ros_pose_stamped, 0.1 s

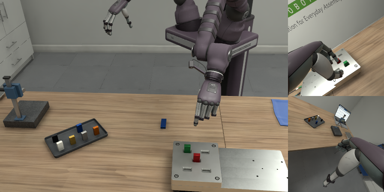R 521 -186 285, 0 0 -100, 100 0 0, 114, tips 15 -24 137, 21 109 141, 4 109 141, -13 110 136, -28 111 118. L 690 525 177, 23 -8 -97, -79 -60 -14, 18, tips 15 -16 140, 15 -63 141, 7 -35 80, -9 -32 70, -22 -31 63. Camera 1356 1116 849, -50 -68 -54, -78 62 -5
right_pose: {position: {x: 0.5213, y: -0.1863, z: 0.2853}, orientation: {x: 0.707, y: 0.707, z: 0.000, w: 0.000}}
right_gripper: {position: 0.1142}
right_thumb: {thumb_x: 0.0151, thumb_y: -0.0244, thumb_z: 0.1374}
right_index: {index_x: 0.0210, index_y: 0.1092, index_z: 0.1406}
right_middle: {middle_x: 0.0040, middle_y: 0.1095, middle_z: 0.1405}
right_ring: {ring_x: -0.0125, ring_y: 0.1100, ring_z: 0.1359}
right_little: {little_x: -0.0281, little_y: 0.1111, little_z: 0.1181}
left_pose: {position: {x: 0.6901, y: 0.5252, z: 0.1772}, orientation: {x: -0.886, y: 0.448, z: -0.120, w: 0.017}}
left_gripper: {position: 0.0179}
left_thumb: {thumb_x: 0.0153, thumb_y: -0.0162, thumb_z: 0.1398}
left_index: {index_x: 0.0153, index_y: -0.0630, index_z: 0.1408}
left_middle: {middle_x: 0.0066, middle_y: -0.0352, middle_z: 0.0801}
left_ring: {ring_x: -0.0092, ring_y: -0.0318, ring_z: 0.0705}
left_little: {little_x: -0.0220, little_y: -0.0314, little_z: 0.0627}

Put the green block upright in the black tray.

right_pose: {position: {x: 0.5214, y: -0.1936, z: 0.2845}, orientation: {x: 0.707, y: 0.707, z: -0.001, w: 0.000}}
left_pose: {position: {x: 0.7280, y: 0.5358, z: 0.1411}, orientation: {x: -0.911, y: 0.383, z: -0.147, w: 0.027}}
left_gripper: {position: 0.0088}
left_thumb: {thumb_x: 0.0153, thumb_y: -0.0262, thumb_z: 0.1378}
left_index: {index_x: 0.0163, index_y: -0.0500, index_z: 0.1368}
left_middle: {middle_x: 0.0066, middle_y: -0.0352, middle_z: 0.0771}
left_ring: {ring_x: -0.0092, ring_y: -0.0327, ring_z: 0.0675}
left_little: {little_x: -0.0220, little_y: -0.0324, little_z: 0.0607}
